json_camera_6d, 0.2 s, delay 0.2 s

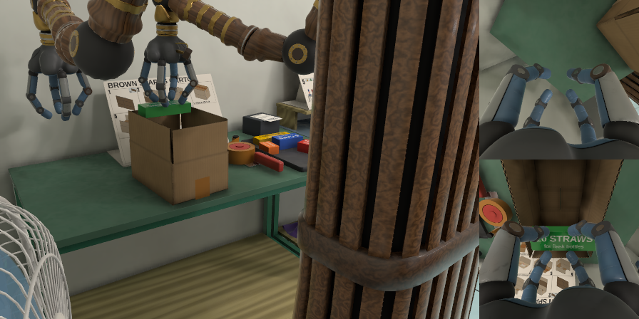R -211 -181 1235, -5 93 37, -99 -9 10, 59, tips 0 -40 178, 40 -3 178, -3 39 178, -39 3 177. L -488 -134 1149, -4 92 39, 83 -18 52, 50, tips 0 35 179, 35 0 179, 0 -35 179, -35 0 179. Base. Camera 1296, 1 -94 -33
{"right": {"position": [-0.211, -0.181, 1.235], "rotation": [-0.121, 0.361, -0.924, -0.992, -0.087, 0.096], "gripper": 0.059, "thumb": [0.000, -0.040, 0.178], "index": [0.040, -0.003, 0.178], "middle": [-0.003, 0.039, 0.178], "ring": [-0.039, 0.003, 0.177]}, "left": {"position": [-0.488, -0.134, 1.149], "rotation": [-0.552, -0.349, 0.757, 0.833, -0.185, 0.522], "gripper": 0.050, "thumb": [0.000, 0.035, 0.179], "index": [0.035, 0.000, 0.179], "middle": [0.000, -0.035, 0.179], "ring": [-0.035, 0.000, 0.179]}, "base": [0.000, 0.000, 0.000]}

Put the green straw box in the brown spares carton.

{"right": {"position": [-0.210, -0.087, 1.268], "rotation": [-0.118, 0.333, -0.935, -0.993, -0.053, 0.107], "gripper": 0.044, "thumb": [0.000, -0.036, 0.176], "index": [0.032, 0.000, 0.175], "middle": [0.000, 0.032, 0.175], "ring": [-0.033, 0.000, 0.175]}, "left": {"position": [-0.487, -0.134, 1.149], "rotation": [-0.552, -0.349, 0.758, 0.833, -0.184, 0.522], "gripper": 0.051, "thumb": [0.000, 0.035, 0.179], "index": [0.036, 0.000, 0.179], "middle": [0.000, -0.035, 0.179], "ring": [-0.035, 0.000, 0.179]}, "base": [0.000, 0.000, 0.000]}
